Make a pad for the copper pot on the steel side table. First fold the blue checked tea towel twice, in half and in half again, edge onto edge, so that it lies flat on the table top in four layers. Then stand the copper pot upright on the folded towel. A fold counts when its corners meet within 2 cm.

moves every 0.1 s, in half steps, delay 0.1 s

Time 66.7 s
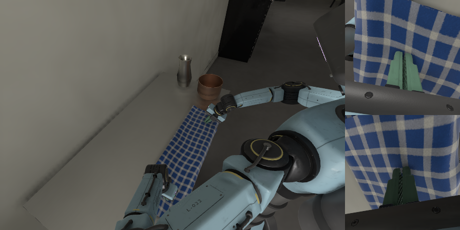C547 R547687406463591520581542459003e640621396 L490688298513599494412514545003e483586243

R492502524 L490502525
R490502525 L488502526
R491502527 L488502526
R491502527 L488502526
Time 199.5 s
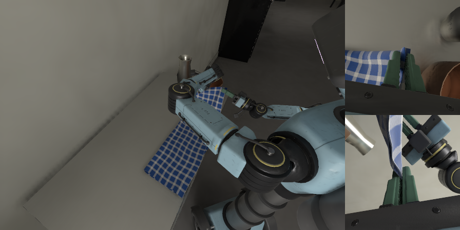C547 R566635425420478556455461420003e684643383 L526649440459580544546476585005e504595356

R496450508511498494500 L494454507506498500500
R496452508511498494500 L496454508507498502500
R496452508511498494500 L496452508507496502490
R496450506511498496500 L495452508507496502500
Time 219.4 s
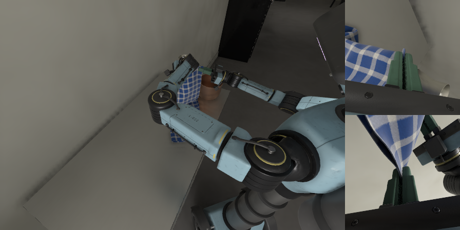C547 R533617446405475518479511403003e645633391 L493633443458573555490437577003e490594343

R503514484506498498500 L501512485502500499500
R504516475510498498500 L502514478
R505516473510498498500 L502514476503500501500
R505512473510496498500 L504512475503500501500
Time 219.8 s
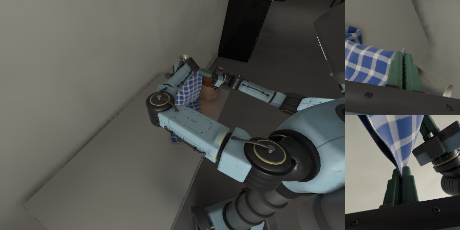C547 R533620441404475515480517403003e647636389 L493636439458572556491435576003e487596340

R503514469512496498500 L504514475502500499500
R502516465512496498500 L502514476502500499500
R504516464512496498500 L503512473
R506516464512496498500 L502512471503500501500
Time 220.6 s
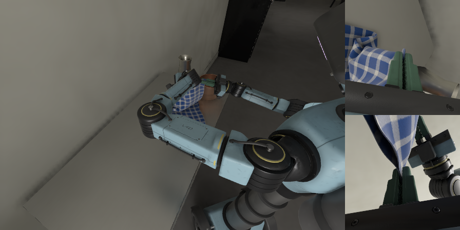C547 R536627426403477505487534407003e653643385 L495642428458570559491433573003e481599331

R505522466510496498500 L503520473503500501500
R505526466510496498500 L505520473
R503528467510496498500 L507522472
R503528469510496498500 L505524473502498499500e492504484
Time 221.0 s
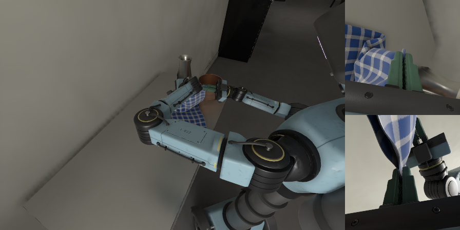C547 R537632419403478501490542410003e655647381 L496646421458569559491432573003e479601326

R503530469510494498500 L505526473
R505530468510494498500 L505526473503500501500
R505528468511496500500 L502528471
R507528466511496500500 L504530471502500499500
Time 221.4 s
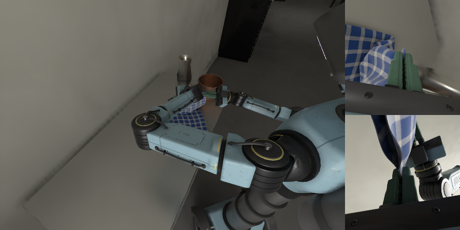C547 R538639412402478496493548413003e656650378 L497652415457567560491430571003e477603322

R507530466510496498500 L503528473
R505532468510496498500 L503530473
R503532469509496501500 L505528473503500501500
R503530469509496501500 L502526471
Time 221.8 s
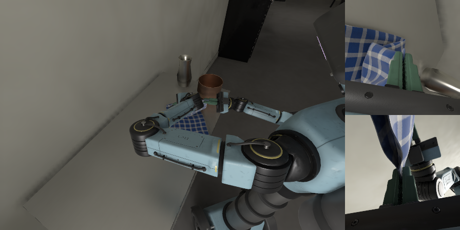C547 R539645405403479491496555416003e658654373 L498659409457567561491430570003e476606318

R504528471508496499500 L504524475
R504526475508498499500 L503524480
R502522478508498499500 L502520482
R503516480506498500500 L503516484
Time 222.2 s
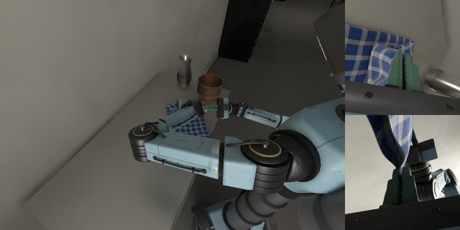C547 R540651399403480488497560420003e658656370 L499663405457566561491429570003e475608315

R503512484 L503510490
R503508490502498499500 L500506496
L499504498
hold
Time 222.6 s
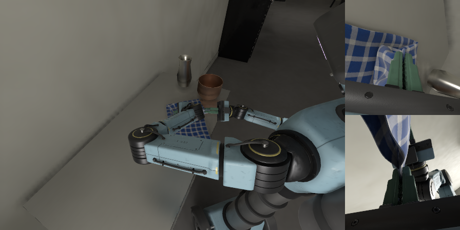C547 R540653397403481487498561421003e659657369 L499665403457566561491429570003e475609315

hold
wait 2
L500500500502500499500
hold
R498500501 L500498500
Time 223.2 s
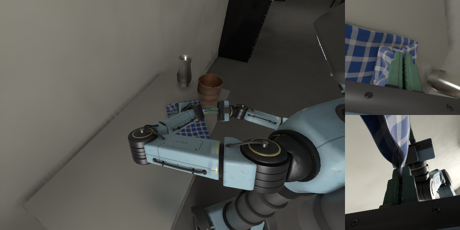C547 R540652397403481487499561421003e659657369 L499665403457566562491429570003e475609314

R497496503 L501494502
R496490508498502501500 L499488503
R496484512 L496482506
R495476517496502500500 L495474508
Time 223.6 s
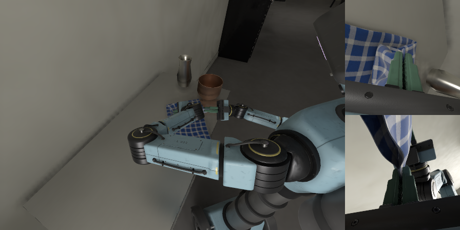C547 R539651399403480488498560420003e658656370 L499663404458566562491429570003e475608314

R496470523496502500500 L493468511498500501500
R496468525494502500500 L494466513
R494464525492504501500 L493462515
R491462527492504501500 L492458518e498476507
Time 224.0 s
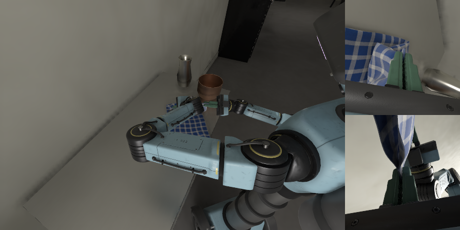C547 R538643404403480491496556417003e658653374 L497655406457567561491429570003e475605315

R489462528492504501500e495478527 L490458519
R490460529490504502500 L491460521
R495464532489504500500 L493462522497500499500
R497460531489504500500 L494460524
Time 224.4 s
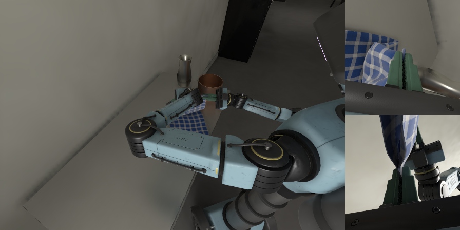C547 R536635410402479495493550414003e657649379 L495647411458567561491430571003e475601317

R496462529489504500500 L493462526
R494462530488506502500 L491462527498500501500
R495462532488506502500 L491464529
R493462534487506500500 L494464530
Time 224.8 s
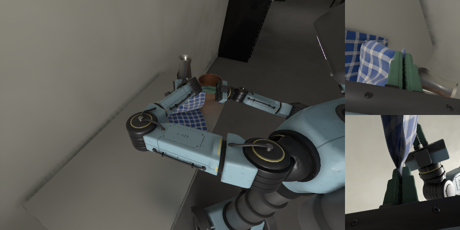C547 R535627417403478500490543410003e656645384 L493638417458568560491431572003e476598321

R492464537485506501500 L494466530499500498500
R493468539486504503500 L493468532497500499500
R493472539486504503500 L493472534e512480527
R495476538485506501500 L496474536
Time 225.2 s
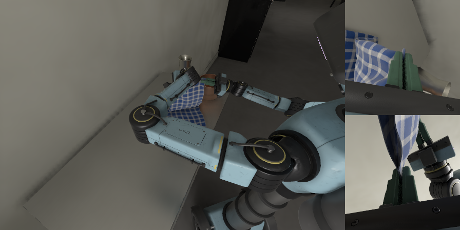C547 R534620425403477506486533407003e653640388 L492632424458569559490432573003e478594327

R494478536485506501500 L498478535500500500500
R494480536486506503500 L498480535
R493482539486504503500 L494482536498500501500
R492482543488504502500 L494484536
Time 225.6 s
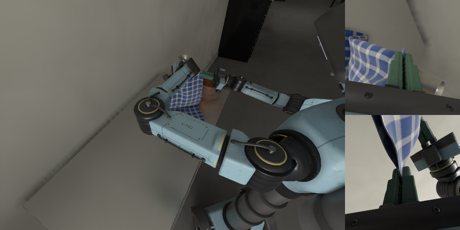C547 R532615433404476512482523404003e650636390 L491627431458570558490433574003e481592333

R492482543488504502500 L495482538
R494482541486506503500 L494484541500500500500
R492486541486506503500 L492488543
R492488541486504503500 L493490545500500500500
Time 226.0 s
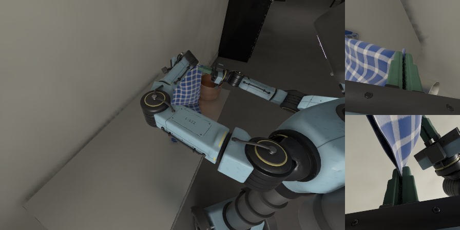C547 R531612443405476518479513403003e645632392 L490624440458570558490434574003e486591339

R492492541486504503500 L494492543
R492496543486506503500 L497496544
R494502543484506504500 L495502544
R494506541484506504500 L492506548
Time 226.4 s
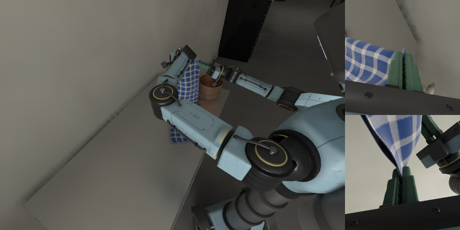C547 R529611452406476523475502403003e639628392 L489623450458570557490434574003e492590346

R494506541484506504500 L492510548502500499500
R495508538484506504500 L495510549504500500500
R497508537484506504500 L495510549
R498510535486506503500 L495512544504500500500
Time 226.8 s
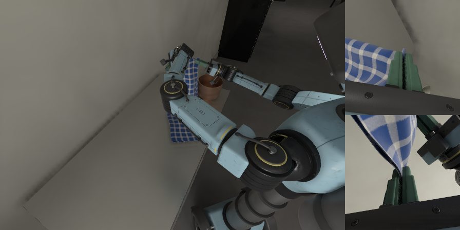C547 R528612460408476530472490405003e632624392 L487625461458570558490433573003e502591354

R496512529489506504500 L496514540507500502500
R496516523491506503500 L497516533507500502500
R495518517492504503500 L499518526504500500500
R497516514494504502500 L499518522504500500500
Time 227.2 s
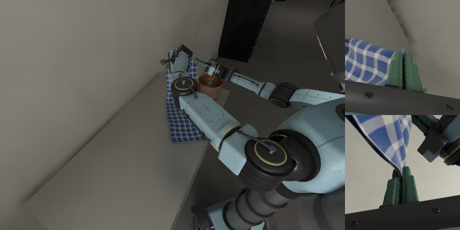C547 R527616465409476535469482407003e626620390 L486629468458567561491430571003e510593360

R497512510 L500514517505500502500
R498510507496502500500 L500510511504500500500
R498506507 L501508508
L500506504502500499500
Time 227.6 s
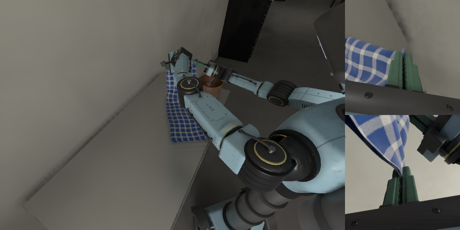C547 R527618467410477537467480408003e622616389 L486631471458565563491428569003e514594362

hold
R500502500
hold
hold
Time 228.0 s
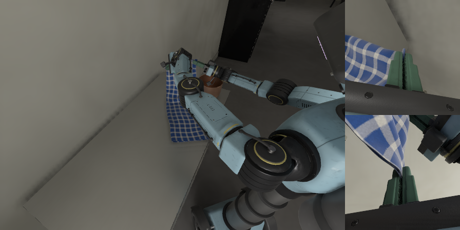C547 R527618467410477537467480408003e621615389 L486632471458565563491428568003e514595362

hold
hold
hold
hold
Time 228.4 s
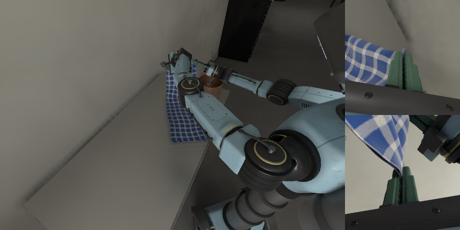C547 R527618467410477537467480408003e621615389 L486632471458565563491428569003e514595362

hold
hold
hold
hold
R499498498 L499496498
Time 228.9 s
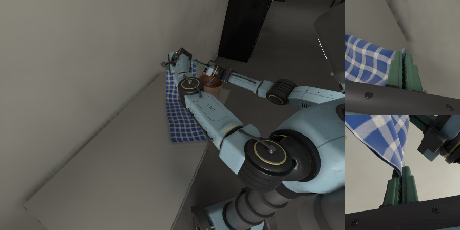C547 R527618467410477537467480408003e621615389 L486632471458565563491428568003e514595362

R500496496503500501500 L498494494498500501500
R501492491504498500500 L500490487
R503488486506496498500 L503488480497500499500
R506484481508496497500 L504486475496500500500
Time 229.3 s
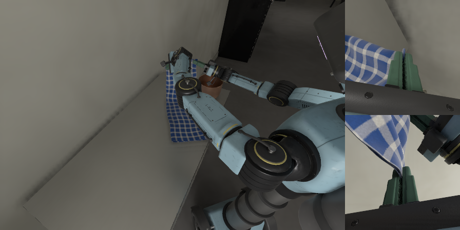C547 R527616466409476535468483407003e625619390 L486630469458566562491429569003e510594359

R506486475508496499500 L504484471494500500500
R505486473510494498500 L505486466494500500500e462484478
R505488473511494496500e532518507 L503488463496500500500
R505492473511494496500 L505494462495500498500
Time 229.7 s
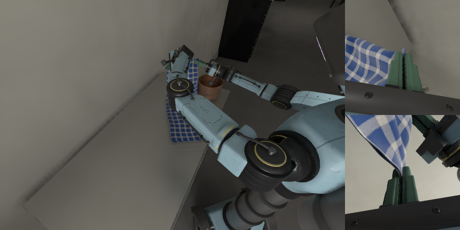C547 R528614460408476530471490405003e632625391 L487627461458568560491431572003e501591354

R506492470514494497500 L506494464
R505500468514496497500 L503502463496500500500
R505498468514496497500 L503502461
R507502466514494497500 L506502457
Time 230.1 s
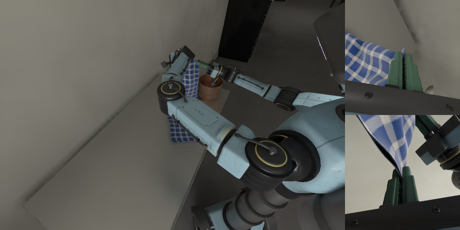C547 R529613453406476525474500403003e638628392 L488626453458570558491433574003e494590348

R509502467516494496500 L507502455497498499500
R507502466516494498500 L508504457
R507506468516496496500 L507508461
R505508466516496496500 L506510464
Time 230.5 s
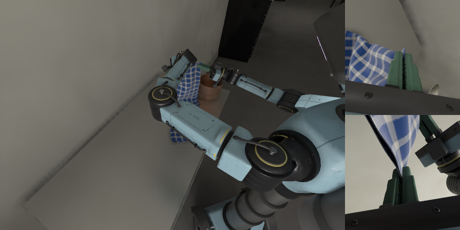C547 R531614446405476519478512403003e643632391 L490628444458571557490434575003e488591342

R506510464514496497500 L504510464
R506512464514496497500 L503512467
R505512466512496498500 L502514470500500500500
R505514473510496498500 L504514477503500501500
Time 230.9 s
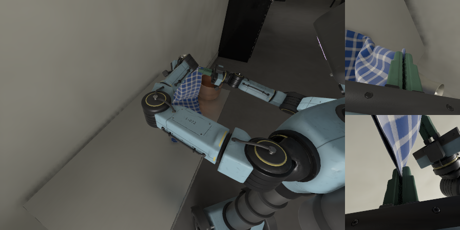C547 R532616439404476514481522404003e647635390 L491630436458571557490434574003e484593337

R505512479508496499500 L504512482
R503508486506498500500 L504508488
R504506492 L502508493
R501502497502500499500
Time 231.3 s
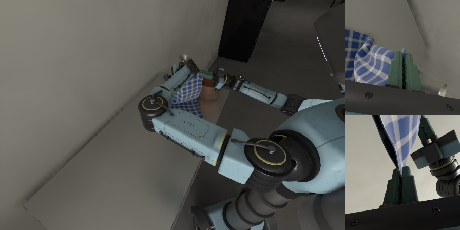C547 R533618435404476511483527405003e648637388 L492632434457570558490433574003e483594334

hold
L500500500
R500500500
hold
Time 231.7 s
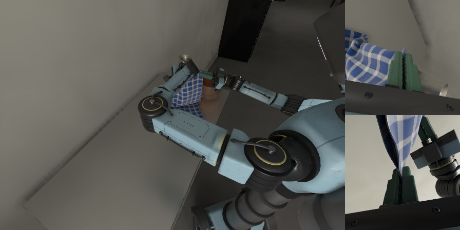C547 R533618435403476511483527405003e648637389 L492632433457570558490433574003e482594334

hold
hold
hold
hold
hold
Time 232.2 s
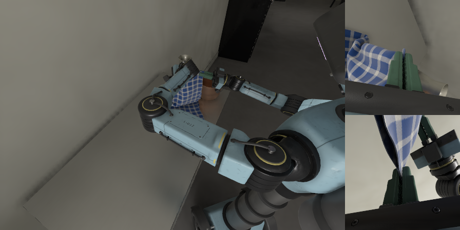C547 R533618435403476511483527405003e648637389 L492632433457570558490433574003e482594334

hold
hold
R499496498 L500496500
R499492498 L501494502
R499488498502500499500 L501492502502502499500
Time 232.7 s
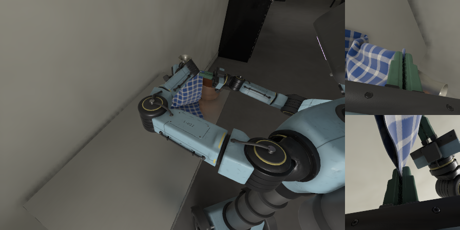C547 R533617435403476511483527405003e649637389 L492632434457570558490433574003e483594334

R497484499 L503490501
R497482497 L502488499
R498482494 L502488499
R499482496 L500488500
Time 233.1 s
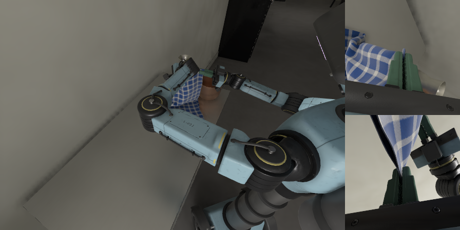C547 R532614434403477511483528405003e649635390 L492629434458569559491433573003e482593334

R499482496 L500488500
R499486496 L500490500
R499492498 L500494500
R501496502
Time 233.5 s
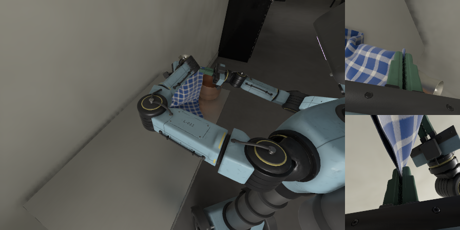C547 R532611434403476511483528405003e650634392 L492627434458569559491433573003e482592334

hold
hold
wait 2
R499500503 L501498504
R496498508498500501500 L500496506
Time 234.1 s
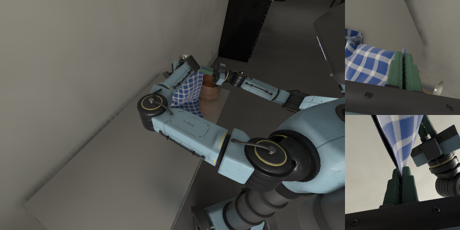C547 R532611434403477511483528405003e650633392 L492627434458569559491433573003e482592334

R497496514494502502500 L499494513
R497494520492502501500 L498492518497500499500
R497494527490502502500 L497490527
R497494531488502502500 L495490534
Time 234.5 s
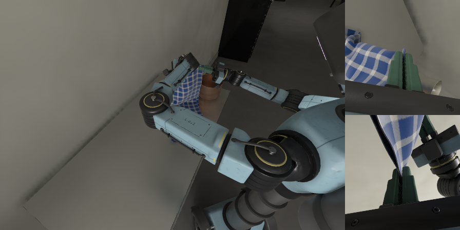C547 R531610438404476513481522404003e647632392 L492626438459570558491434574003e485591338

R495496534486504503500 L496490536
R495496534486504503500 L498490535
R495498534486504503500 L497492533500500500500
R495500534486504503500e482482504 L493494532
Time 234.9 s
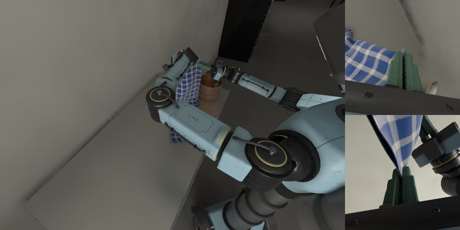C547 R530609446405476518479512403003e643630393 L491624445459571557490434575003e489590343

R494500530486504503500 L492498535
R494502530488504502500 L492500535
R495506534486504503500 L494504536
R495504534486504503500 L497506539503498501500
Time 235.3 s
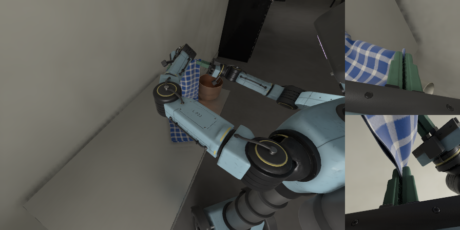C547 R529609453406476523476501403003e639626393 L489624453459571557490434575003e495590349

R495506534486504503500 L497510539
R494510530486504503500 L496510536504500500500
R495512527488504502500 L493510532
R496510525489504504500 L493512532504500500500
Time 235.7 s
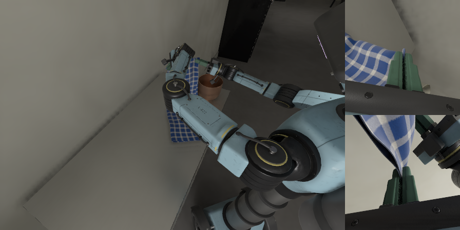C547 R528611459407476528474491404003e633623392 L488626461458570558490433573003e502591355

R496512525489506504500 L495514534504500500500
R496516523491506503500 L497516533505500502500
R496516518492504503500 L498518529505500502500
R495516515492504501500 L498518522504500500500
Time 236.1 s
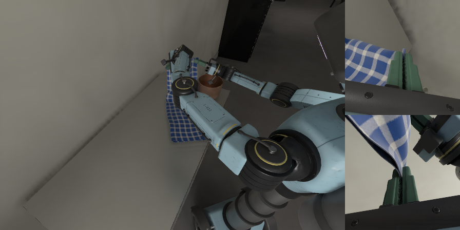C547 R527615464409476533471484406003e627620391 L487630468458567561491430571003e511593360

L500510511
R499500498500500500500 L501502497
R501494487506498498500 L502494482498500501500
R502488478509496497500 L503490469496500500500
